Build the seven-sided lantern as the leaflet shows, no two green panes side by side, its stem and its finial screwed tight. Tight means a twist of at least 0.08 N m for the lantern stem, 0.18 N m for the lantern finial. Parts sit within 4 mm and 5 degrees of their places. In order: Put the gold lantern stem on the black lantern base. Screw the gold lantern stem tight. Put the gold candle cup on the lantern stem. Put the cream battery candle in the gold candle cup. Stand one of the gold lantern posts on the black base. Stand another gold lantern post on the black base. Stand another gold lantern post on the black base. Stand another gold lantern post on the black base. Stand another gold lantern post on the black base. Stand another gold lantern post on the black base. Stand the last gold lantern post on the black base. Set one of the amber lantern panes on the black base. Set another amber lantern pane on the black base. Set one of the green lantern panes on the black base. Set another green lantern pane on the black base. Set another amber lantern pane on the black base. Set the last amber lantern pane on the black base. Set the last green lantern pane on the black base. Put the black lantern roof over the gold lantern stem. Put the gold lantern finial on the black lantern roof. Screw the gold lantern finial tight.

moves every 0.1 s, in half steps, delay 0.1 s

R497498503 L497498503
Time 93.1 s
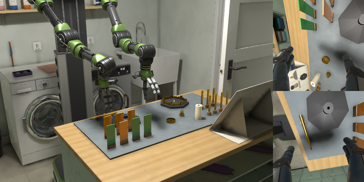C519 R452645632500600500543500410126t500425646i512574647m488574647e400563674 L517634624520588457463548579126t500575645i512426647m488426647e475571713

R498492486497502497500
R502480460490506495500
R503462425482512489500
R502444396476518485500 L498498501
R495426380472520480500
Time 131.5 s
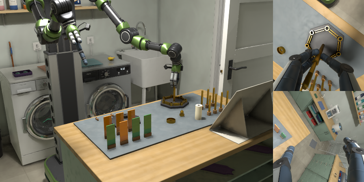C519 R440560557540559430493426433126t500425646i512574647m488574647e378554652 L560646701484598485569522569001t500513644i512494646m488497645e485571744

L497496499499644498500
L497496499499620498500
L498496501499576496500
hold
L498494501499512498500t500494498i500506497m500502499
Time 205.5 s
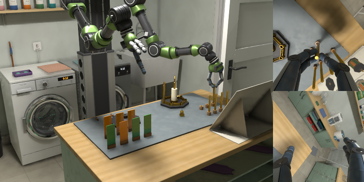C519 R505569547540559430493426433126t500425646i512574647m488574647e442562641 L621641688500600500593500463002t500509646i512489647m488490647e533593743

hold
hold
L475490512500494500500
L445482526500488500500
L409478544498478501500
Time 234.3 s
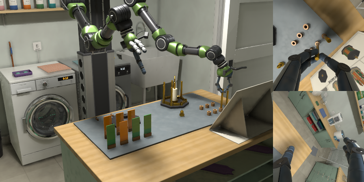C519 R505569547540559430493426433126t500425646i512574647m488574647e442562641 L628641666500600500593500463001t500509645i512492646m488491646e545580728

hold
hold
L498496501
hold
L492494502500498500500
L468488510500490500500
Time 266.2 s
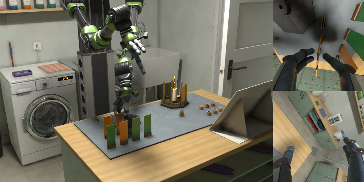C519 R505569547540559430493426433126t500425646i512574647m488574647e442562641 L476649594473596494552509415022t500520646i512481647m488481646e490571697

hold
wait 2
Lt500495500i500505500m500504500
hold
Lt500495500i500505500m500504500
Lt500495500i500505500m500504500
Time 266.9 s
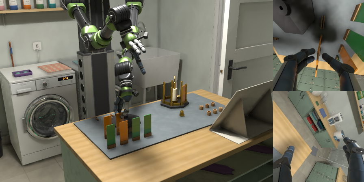C519 R505569547540559430493426433126t500425646i512574647m488574647e442562641 L477649594473596494552509415014t500516646i512485647m488484646e490571697

Lt500495500i500505500m500504500
Lt500495500i500505500m500504500
Lt500495500i500505500m500504500
Lt500495500i500505500m500504500
Lt500499500i500501500m500505500
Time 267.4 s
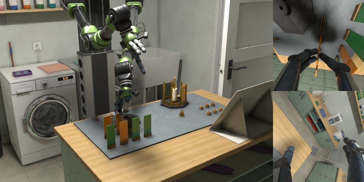C519 R505569547540559430493426433126t500425646i512574647m488574647e442562641 L477649594473596494552509415001t500509646i512491647m488490647e490571697

Lt500498499i500502499m500501500
Lt500490495i500508496m500505497
Lt500483491i500514494m500511495
Lt500478488i500518492m500515493
Lt500480489m500515493
Li500517492
hold
L501494504
L501490504
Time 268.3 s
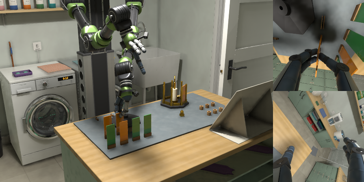C519 R505569547540559430493426433126t500425646i512574647m488574647e442562641 L477649594473596494552509415000t500507645i512492647m488491646e490571697

L499482504
L501472504
L502464506
L502456506
L502462506
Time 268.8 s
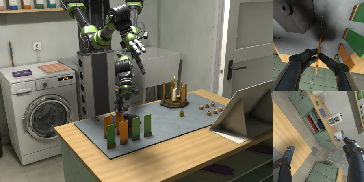C519 R505569547540559430493426433126t500425646i512574647m488574647e442562641 L477644594473596494552509415000t500507645i512492647m488491646e490573698

L501474504
hold
hold
hold
hold
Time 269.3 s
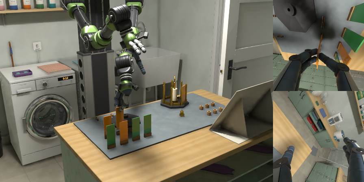C519 R505569547540559430493426433126t500425646i512574647m488574647e442562641 L477641594473596494552509415000t500507645i512492647m488491646e490574699

L531496511494496496500
L561494520489492493500
L597496540486486490500
L618498560484482488500
L625504588486478490500
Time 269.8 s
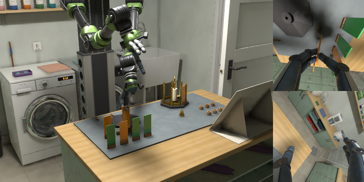C519 R505569547540559430493426433126t500425646i512574647m488574647e443562641 L492641601480597485559500419000t500507645i512492647m488491646e494583708

L620508610490474495500
L605512630496472499500
L590514641501470504500
L578510649506468506500
L571502654509466510500
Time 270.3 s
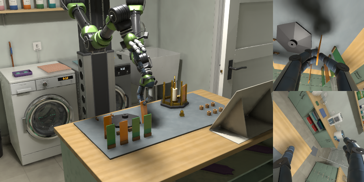C519 R505569547540559430493426433126t500425646i512574647m488574647e442562641 L511643624483596479572498431000t500507645i512492647m488491646e499598734

L566496659510464511500
L561492663512464511500
L554492666513464508500
L545492666515462508500
L541488665514462506500t500482490i500518491m500516492
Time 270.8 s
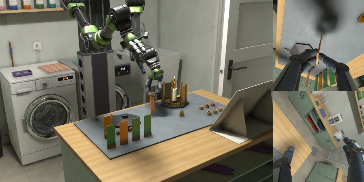C519 R505569547540559430493426433126t500425646i512574647m488574647e442562641 L523641660481597482588509454000t500507645i512492647m488491646e498604758

L538484664514462504500
L538482664511464503500
L537482660507466502500
L537484654500468500500
L538486643496470499500
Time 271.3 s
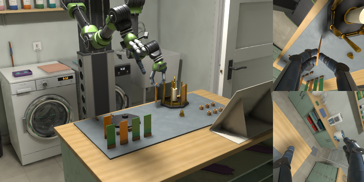C519 R505569547540559430493426433126t500425646i512574647m488574647e443562641 L531638689483597482596512475000t500507645i512492647m488491646e491603781

L540494609493476498500
L538500572493484498500
L529504537
hold
L506502504500498500500
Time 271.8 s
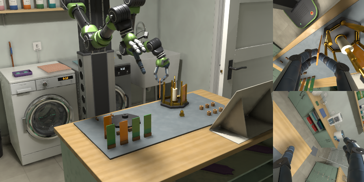C519 R505569547540559430493426433126t500425646i512574647m488574647e443562641 L537638704486596476598511486000t500507645i512492647m488491646e481600791

hold
hold
hold
hold
hold
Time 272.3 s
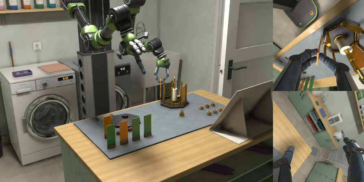C519 R505569547540559430493426433126t500425646i512574647m488574647e443562641 L537638704486596476599511487000t500507645i512492647m488491646e481600791

L497500499
hold
hold
hold
L507500502
L515502501502498499500
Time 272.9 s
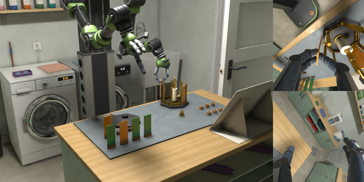C519 R505569547540559430493426433126t500425646i512574647m488574647e443562641 L538638704486596476598511487000t500507645i512492647m488491646e481600791

L523504499
L525506498
L521508500
L517508501
L511506501
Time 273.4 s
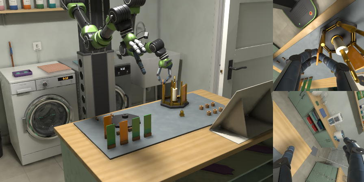C519 R505569547540559430493426433126t500425646i512574647m488574647e443562641 L542640704486596477599511487000t500507645i512492647m488491646e482601787

hold
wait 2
L500500500
L502502499500502500500
L502506499
L500510500
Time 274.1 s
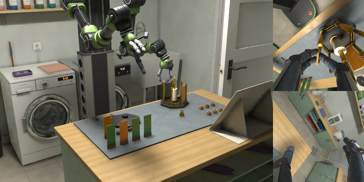C519 R505569547540559430493426433126t500425646i512574647m488574647e443562641 L543640703486596477599511487000t500507645i512492647m488491646e482601786

L498514501
L499518503t500482491
L499520503
L499520503
L499516503
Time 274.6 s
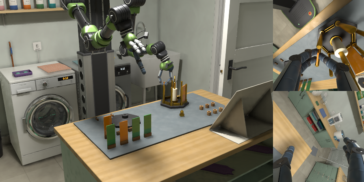C519 R505569547540559430493426433126t500425646i512574647m488574647e443562641 L543644703486596477598511487000t500507645i512492647m488491646e482601787

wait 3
Lt500487493i500514493m500512494
Lt500495498i500505498m500504498
Lt500501500i500499500m500499500
Lt500502500i500498500m500498500
Lt500503500i500497500m500497500
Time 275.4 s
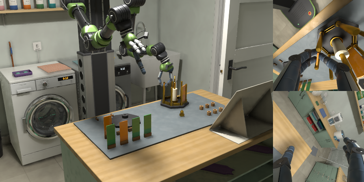C519 R505569547540559430493426433126t500425646i512574647m488574647e443562641 L543645703486596477599511487001t500508645i512491647m488490646e482601787

L501500502t500504500i500496500m500496500
Lt500511500i500491500m500491500
Lm500494501
hold
Li500498500
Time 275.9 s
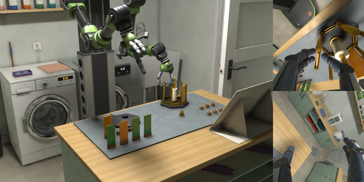C519 R505569547540559430493426433126t500425646i512574647m488574647e443562641 L543646703486596477599511487020t500519645i512482647m488482646e482601787

Lm500499500
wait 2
L499496503
L499490503
L502468508
L503448510502500499500
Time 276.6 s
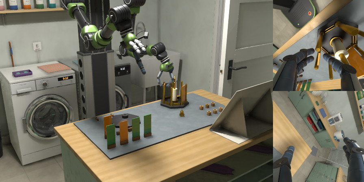C519 R505569547540559430493426433126t500425646i512574647m488574647e443562641 L543644703486596477599511487022t500521645i512481647m488481647e482601787

L491436486513504500500
L480440452521510501500
L496452411520514502500
L528466384511516501500
L561482371500512500500
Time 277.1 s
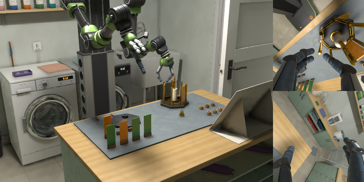C519 R505569547540559430493426433126t500425646i512574647m488574647e443562641 L543633693485598488598513482022t500521645i512481647m488481647e493604774

L578498370494506500500
L587520379492500502500
L586538390493498504500
L580546409494496506500
L568546430
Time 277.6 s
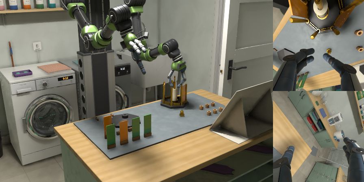C519 R505569547540559430493426433126t500425646i512574647m488574647e442562641 L562638667482597485597515480022t500521645i512481647m488481647e507602751

L545532456497496503500
hold
hold
hold
hold
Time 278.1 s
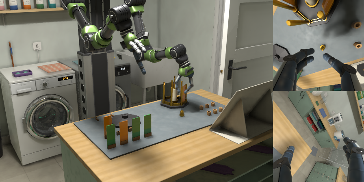C519 R505569547540559430493426433126t500425646i512574647m488574647e442562641 L566642662481597484597516481022t500521645i512481647m488481647e511600746

hold
B500498500
B500491500
B500481500
B500471500
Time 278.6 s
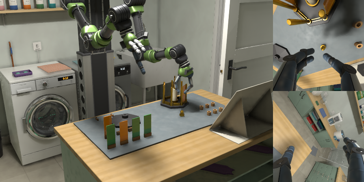C519 R503569546540559430494426433126t500425646i512574647m488574647e439562639 L564642661481597483597516481022t500521645i512481647m488481647e508600744

B500462501
B500454501
B500446500
B500441500
B500437501
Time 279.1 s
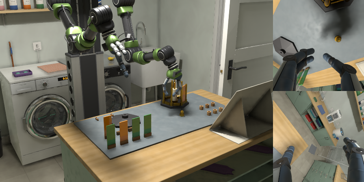C519 R478569530540559430493426433126t500425646i512574647m488574647e418562625 L539642645481597483597516481022t500521645i512481647m488481647e487600730

B500435501
B500434501
B500435500
B500437500
B500441500
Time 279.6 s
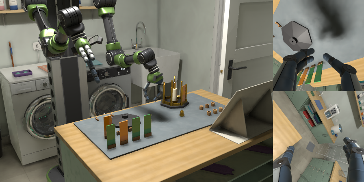C519 R452569513540559430493426433126t500425646i512574647m488574647e390562607 L513642629481597483597515481022t500521645i512481647m488481647e458600712

B501446501
B501452501
B500460501
B499470500
B500480500
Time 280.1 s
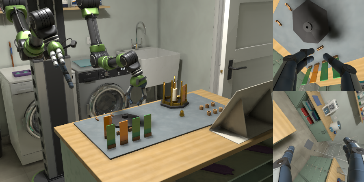C519 R432569500541559430493426433126t500425646i512574647m488574647e370562594 L493642616482597484597515481022t500521645i512481647m488481647e438600699

B500489500
hold
hold
hold
hold
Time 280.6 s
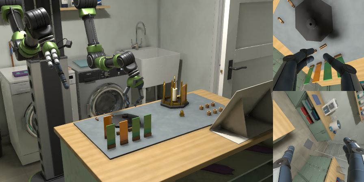C519 R431569499540559430494426433126t500425646i512574647m488574647e368562593 L492642615481597483597516481022t500521645i512481647m488481647e436600698

hold
L497496497501502497500
L507494475507514489500
L519492450515530476500
L536488417526550464500
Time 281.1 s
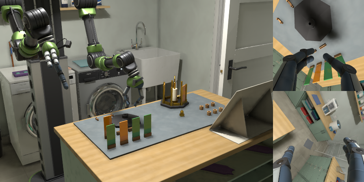C519 R430569499540559430494426433126t500425646i512574647m488574647e368562593 L493641610487599490596510473022t500521645i512481647m488481647e437599695

L544484395538562454500
L548482381545570452500
L548482381550572452500
L543490393555570457500
L539502414555566463500
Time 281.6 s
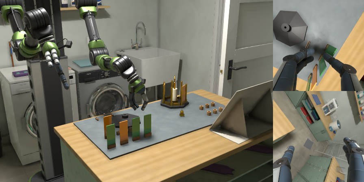C519 R431569499540559430494426433126t500425646i512574647m488574647e368562593 L503639590517597519576499435022t500521645i512481647m488481647e444587670

L530522448548550472500
L522540482534534481500
L520554508520518489500
L519556521
L517540520
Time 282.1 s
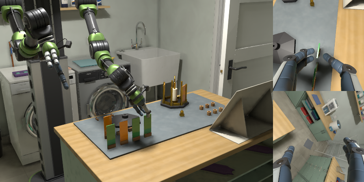C519 R431569499540559430494426433126t500425646i512574647m488574647e368562593 L510648585536586536559509420022t500521645i512481647m488481647e446576658

hold
hold
hold
hold
hold
hold
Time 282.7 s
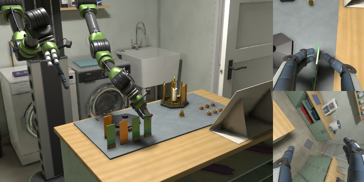C519 R431569499540559430494426433126t500425646i512574647m488574647e368562593 L510650586536586535559508420022t500521645i512481647m488481647e447576658

hold
L500496506
hold
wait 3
Lt500496501i500506500m500505500
hold
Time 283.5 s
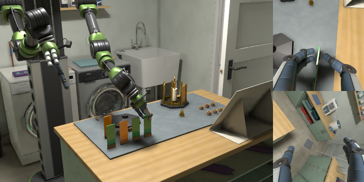C519 R431569499540559430494426433126t500425646i512574647m488574647e368562593 L511649587536586535559508420018t500519646i512484647m488483647e447576658

Lt500496500i500506500m500505500
Lt500494500i500506500m500505500
Lt500494500i500506500m500505500
Lt500495500i500506500m500505500
Lt500494500i500506500m500506500
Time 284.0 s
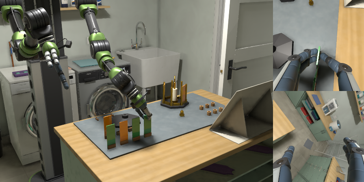C519 R431569499540559430494426433126t500425646i512574647m488574647e368562593 L511649587536586535559508420004t500512646i512491647m488490647e447576658

Lt500494500m500506500
Lt500496498i500504498m500503499
Lt500489494i500510495m500508496
L499496504t500482489i500516491m500514492
L501490502t500480489i500517491m500515492
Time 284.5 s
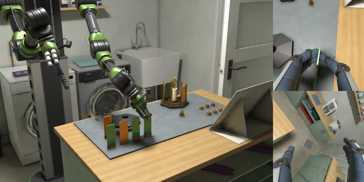C519 R431569499540559430494426433126t500425646i512574647m488574647e368562593 L511649587536586535559508420000t500509645i512494647m488493646e447576658

L499480503
L499470503
L497462505
L497456505
L497460505
